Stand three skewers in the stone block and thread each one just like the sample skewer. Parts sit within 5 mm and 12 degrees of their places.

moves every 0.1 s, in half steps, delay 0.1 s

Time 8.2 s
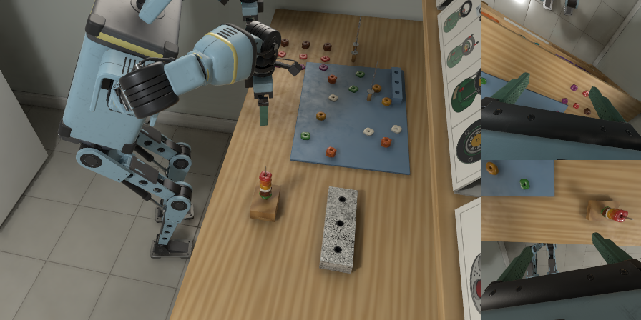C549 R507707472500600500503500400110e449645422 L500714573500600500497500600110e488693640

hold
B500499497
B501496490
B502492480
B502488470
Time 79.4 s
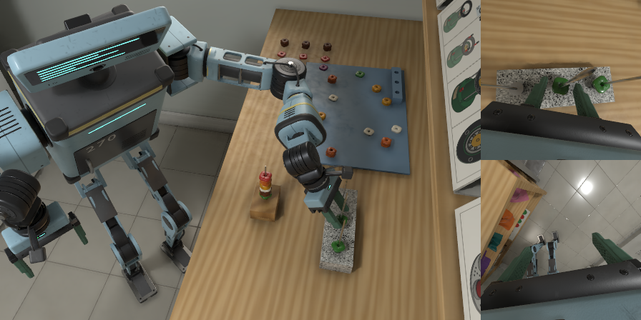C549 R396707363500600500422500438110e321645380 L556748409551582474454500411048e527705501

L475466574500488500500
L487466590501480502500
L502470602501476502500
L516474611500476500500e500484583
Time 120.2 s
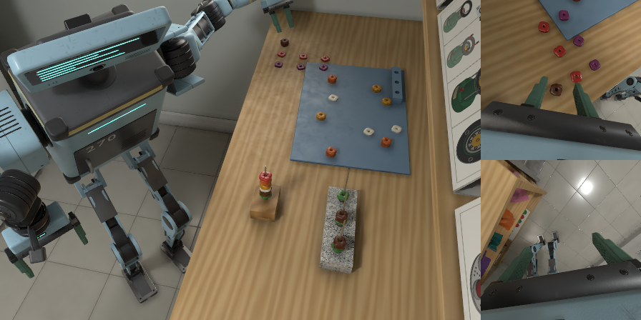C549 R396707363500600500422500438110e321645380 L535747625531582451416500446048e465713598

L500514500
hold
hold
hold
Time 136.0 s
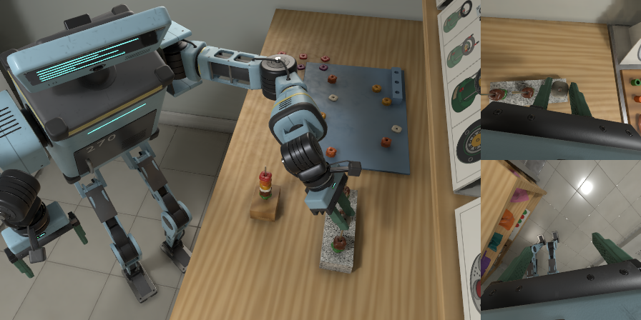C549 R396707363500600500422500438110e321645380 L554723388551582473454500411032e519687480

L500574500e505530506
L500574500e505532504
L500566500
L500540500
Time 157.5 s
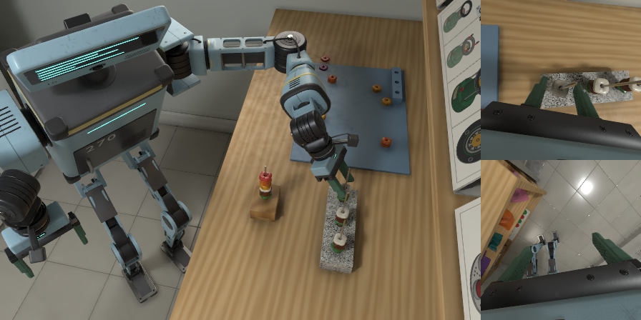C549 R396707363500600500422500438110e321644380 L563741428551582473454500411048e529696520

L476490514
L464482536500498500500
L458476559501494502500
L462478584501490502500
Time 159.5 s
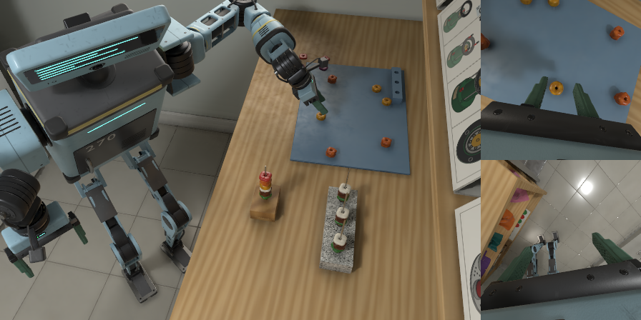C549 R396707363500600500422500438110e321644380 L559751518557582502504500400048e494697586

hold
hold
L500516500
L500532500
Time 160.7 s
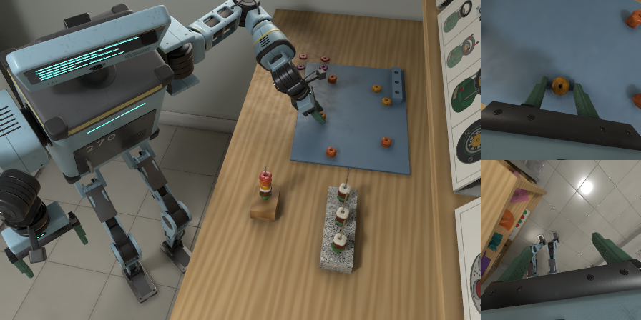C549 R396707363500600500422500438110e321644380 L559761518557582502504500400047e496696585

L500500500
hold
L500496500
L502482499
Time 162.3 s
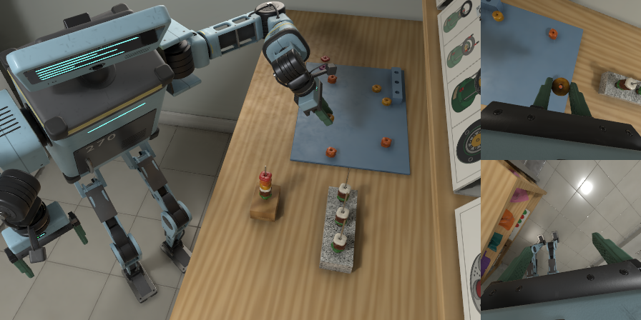C549 R396707363500600500422500438110e321644380 L556725474556582491483500401031e520694556

L489476391499512498500e540484406
L492480392500512500500e532480408
L494480395500512500500
L492482396500512500500
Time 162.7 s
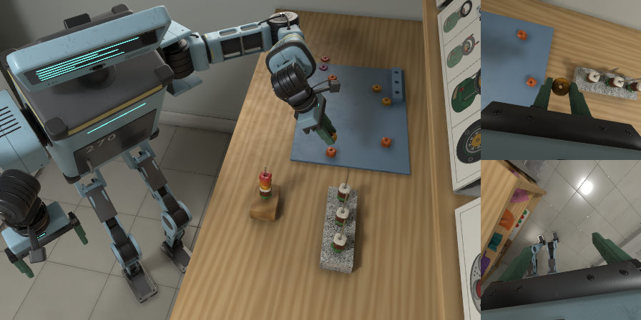C549 R396707363500600500422500438110e321644380 L554721453555582486476500403031e526691540

L493484394497512499500
L491488390497512499500
L490488388499512498500
L493488389499512498500
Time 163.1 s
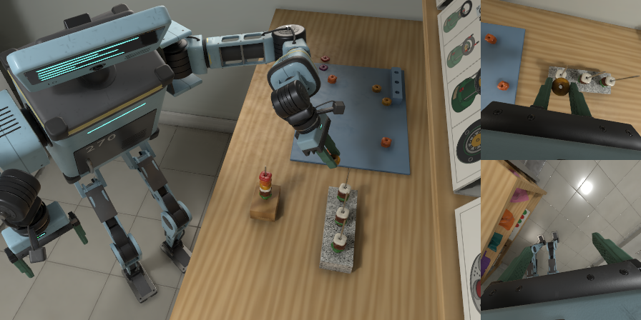C549 R396707363500600500422500438110e321644380 L552717427554582481466500406031e528688513

L496488394500512500500e486482406
L502490394500512500500
L509492394497512499500
L512496404497510499500
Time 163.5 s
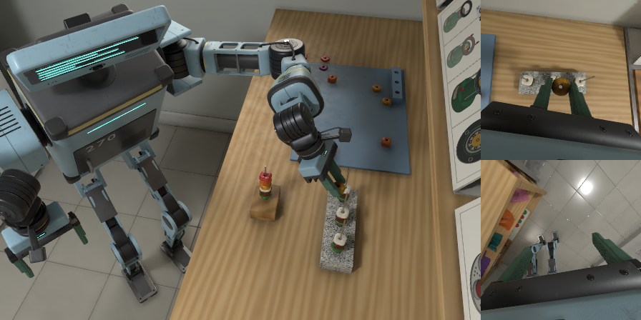C549 R396707363500600500422500438110e321644380 L552715403551582476458500409031e524686492

L514498417499508498500
L510502441499506498500
L509504464
L506502486
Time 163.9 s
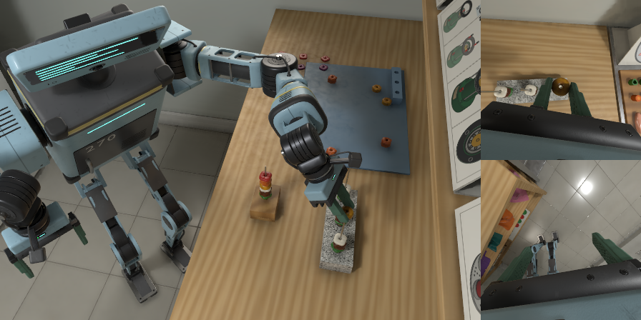C549 R396707363500600500422500438110e321644380 L554716389551582474454500411031e518685479

L503502496
hold
hold
L498504501
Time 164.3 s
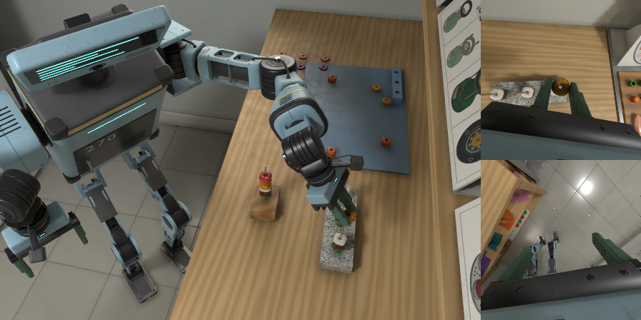C549 R396707363500600500422500438110e321644380 L554716388551582473454500411031e518686479

L496508502500502500500
L496516502
L499522503
L501534502
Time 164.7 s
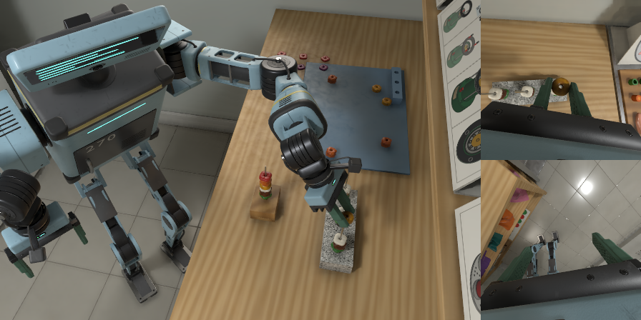C549 R396707363500600500422500438110e321644380 L553719389551582473453500412031e519687480

L500544500
L497560499
L497568499
L498566501
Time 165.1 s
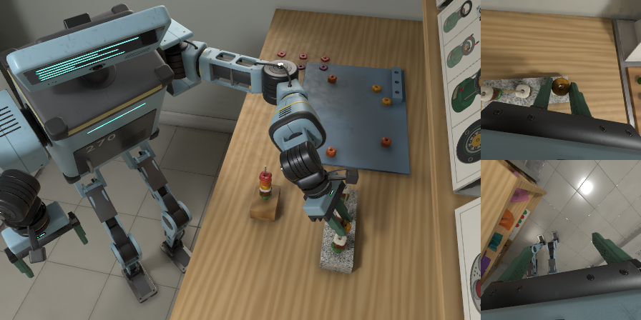C549 R396707363500600500422500438110e321644380 L553732389551582473453500412031e520693481

L501548502
L500530500
L500516500
L500506500
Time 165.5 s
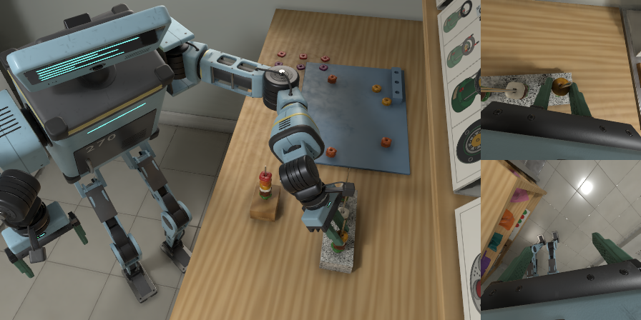C549 R396707363500600500422500438110e321644380 L553739389551582473453500412031e520697481

hold
hold
L500500500500500500517
hold
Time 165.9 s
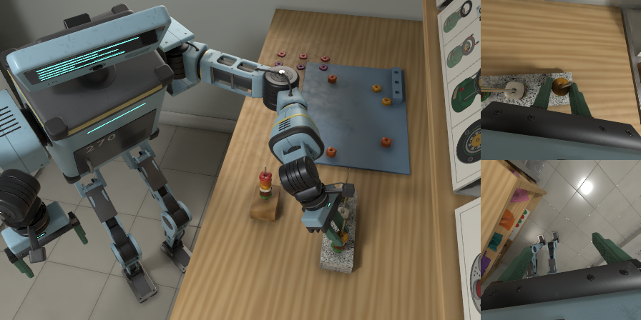C549 R396707363500600500422500438110e321644380 L553739389551582473453500412038e520697481

hold
hold
L498498501
L488492506
L476484519
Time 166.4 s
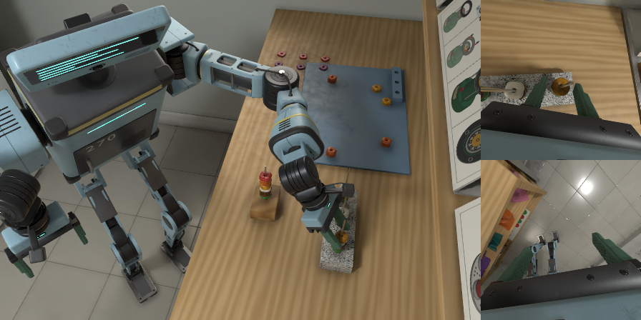C549 R396707363500600500422500438110e321644380 L553739389551582473453500412048e520697482

L471476540
L472472559e523480558
L483474578
L499478590
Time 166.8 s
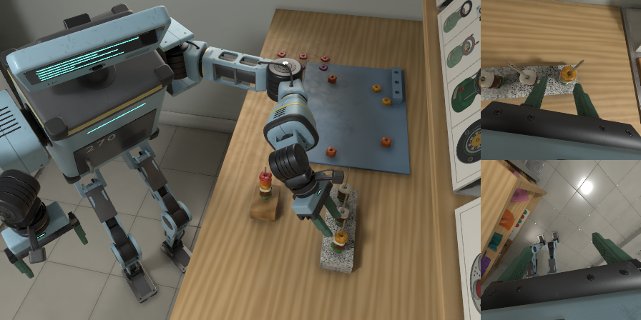C549 R396707363500600500422500438110e321644380 L547734399551582473453500412048e525694494

L511480597
L521484599
L527488601
L532492603
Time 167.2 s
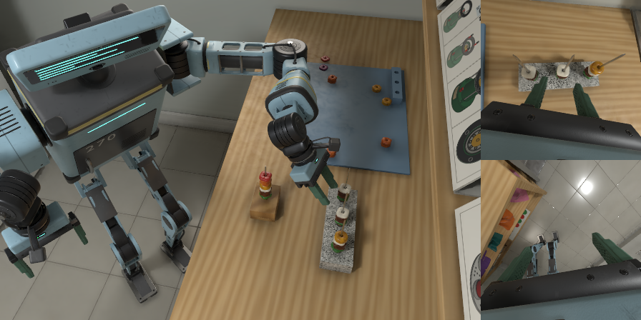C549 R396707363500600500422500438110e321644380 L550730420551582473453500412048e529693515

L536494603
L538494602
L542494600
L545494598
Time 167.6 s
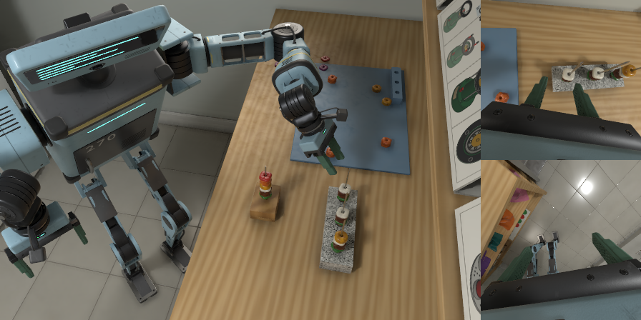C549 R396707363500600500422500438110e321644380 L558728443551582473453500412048e527694537

L546496595
L545496594
L546496595
L545494598
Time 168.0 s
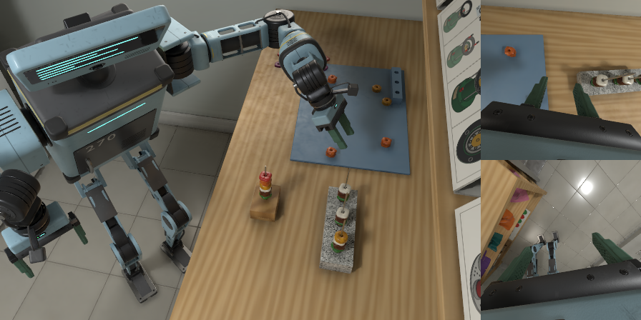C549 R396707363500600500422500438110e321644380 L567727461551582473453500412048e522695551

L548496599
L552502602
L552504602
L551504600e467504546
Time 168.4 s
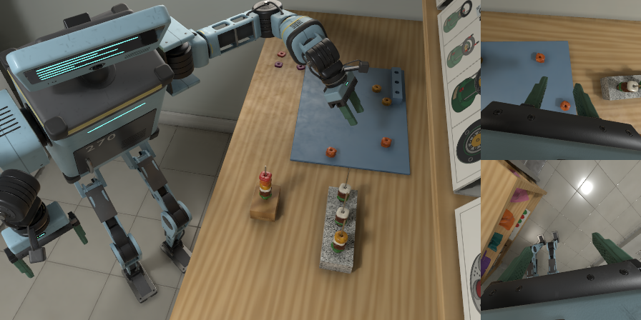C549 R396707363500600500422500438110e321644380 L579727486551582473453500412048e512695568

Re499504498 L545508598e470510538
L544510599
L548512599
L549516596
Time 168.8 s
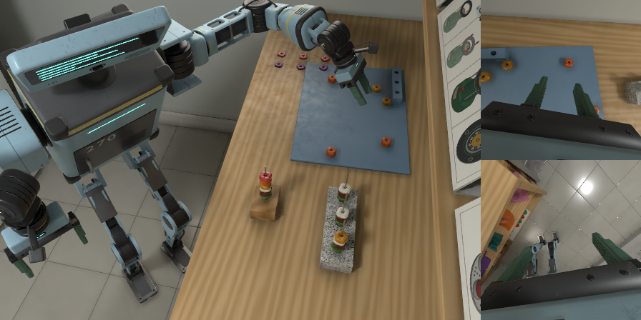C549 R396707363500600500422500438110e321645380 L589729508551582473453500412048e506696576

L548516595
L546518591
L542524587
L540532587e499508503
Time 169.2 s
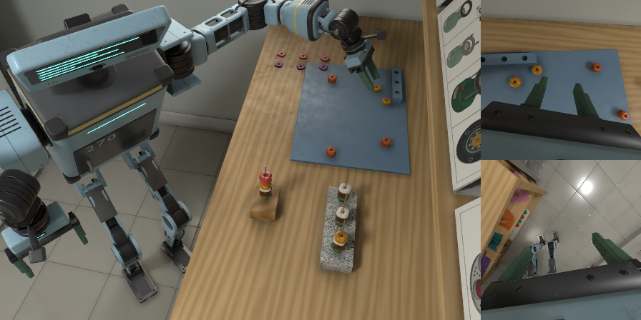C549 R396707363500600500422500438110e321645380 L600733528550582473453499412048e504696578

L540540587e504510498
L538544584e509504491
L534552566e512502489
L524560542e516504487
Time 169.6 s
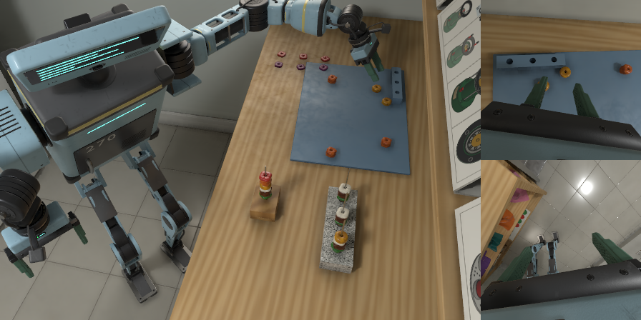C549 R396707363500600500422500438110e321645380 L609742547550582473453499412048e506697576

L514550518e510504488
L505536506e505502493
L502518499e502500495
Le499500498
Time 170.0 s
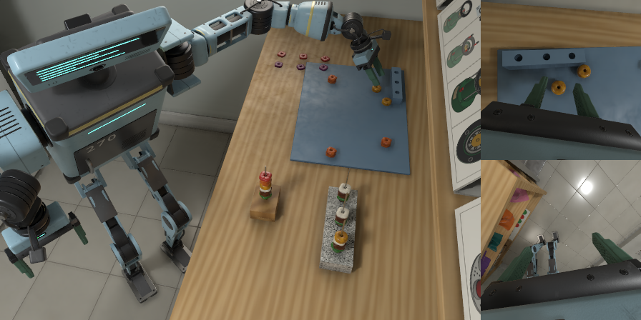C549 R396707363500600500422500438110e321645380 L611751550551582473453500412048e507698575

L500500500
hold
L500502500
L500516500
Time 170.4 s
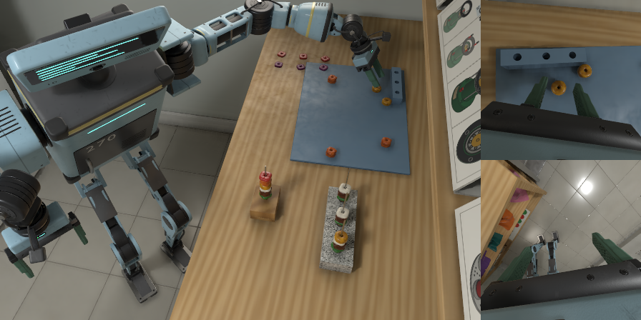C549 R396707363500600500422500438110e321645380 L611752550551582473453500412048e507698575

L502532499
L500536500
L498534501
L500522500
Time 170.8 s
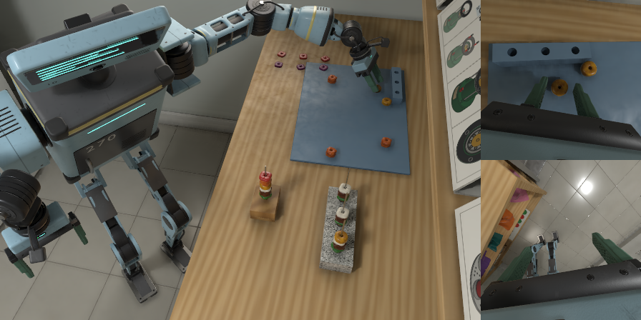C549 R396707363500600500422500438110e321645380 L611759550551582473453500412048e508698573

L502510499
hold
hold
L500500500500498500475
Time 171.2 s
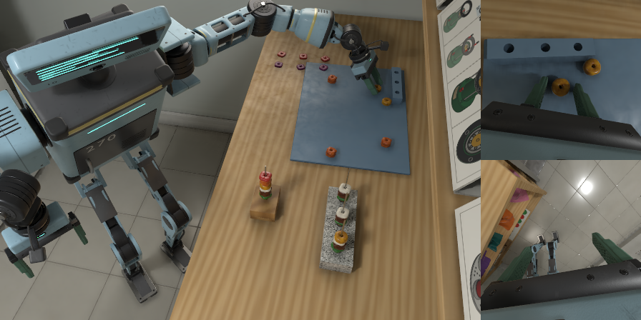C549 R396707363500600500422500438110e321645380 L612760550551582473453500412048e509698573

hold
hold
hold
L499496498
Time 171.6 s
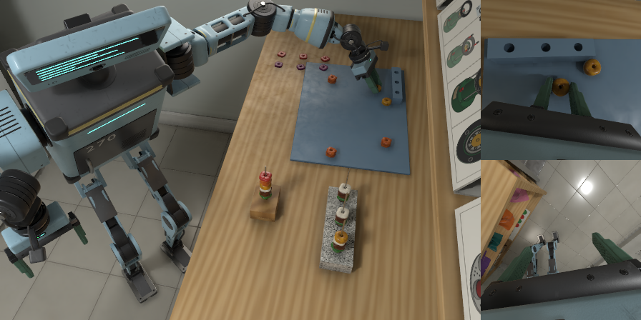C549 R396707363500600500422500438110e321645380 L612760550551582473454500411031e509698573

L501482497
L502464495500500500504
L503444480
L505432462
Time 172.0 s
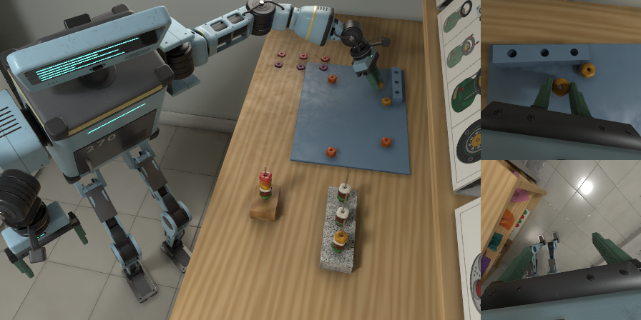C549 R396707363500600500422500438110e321645380 L612753548551582473454500411031e508698574

L506430441
L506434423
L501442410
L495448402
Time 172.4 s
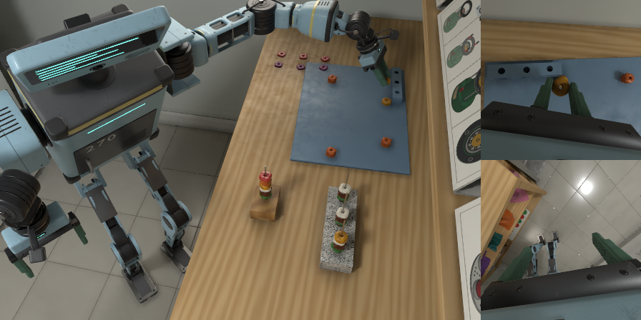C549 R396707363500600500422500438110e321645380 L613740535551582473454500411031e510696572

L489458398
L482464399
L478468399
L474468396
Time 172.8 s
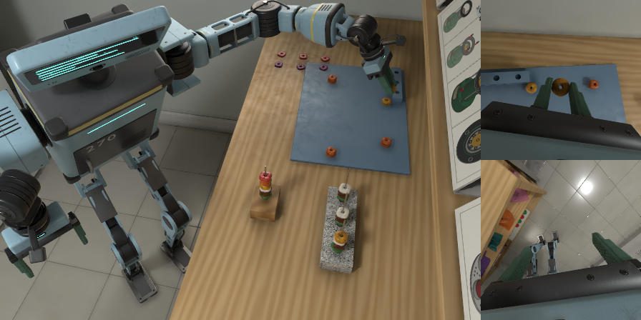C549 R396707363500600500422500438110e321645380 L609730510551582474454500411031e515695564

L469472395
Re502500499 L464476399e520488465
L461476401
L459474402500502500500
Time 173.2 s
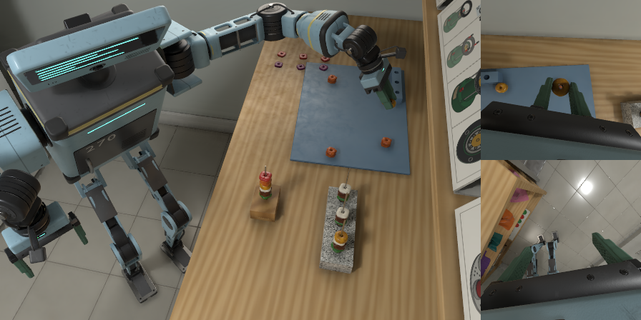C549 R396707363500600500422500438110e321645380 L601724487551582473454500411031e520693556

L460482404
L462482403
L459480402
L456478399
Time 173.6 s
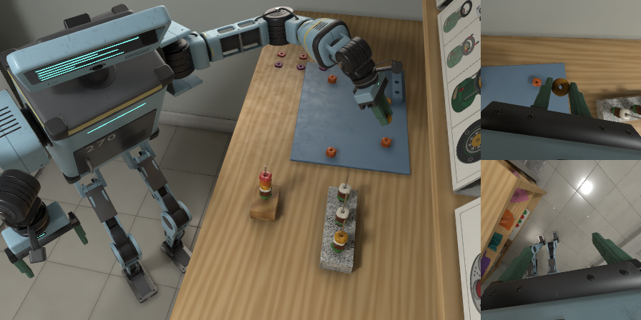C549 R396707363500600500422500438110e321645380 L592719466551582473453500411031e525691545

L452482401
L448490406e516484438
L446492406e512484436
L445492409e508486431
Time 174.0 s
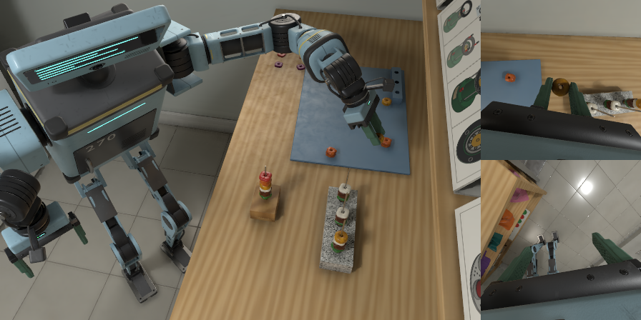C549 R396707363500600500422500438110e321644380 L581716445551582473454500411031e528688531

L441494411e505488430
L439494415e501486432
L439494415e500488428
L441494415e495488424
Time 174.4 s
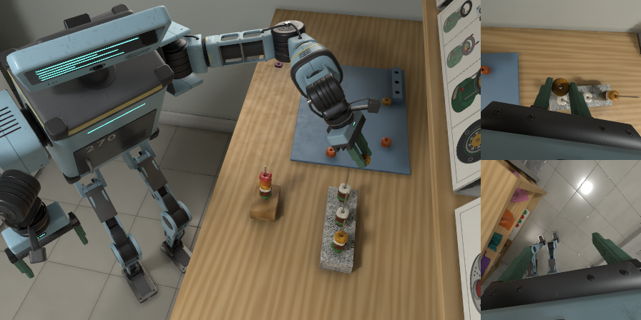C549 R396707363500600500422500438110e321645380 L567715425551582473453500411031e528685515

L449498422e492488428
L460502435
L474502448
L489506465
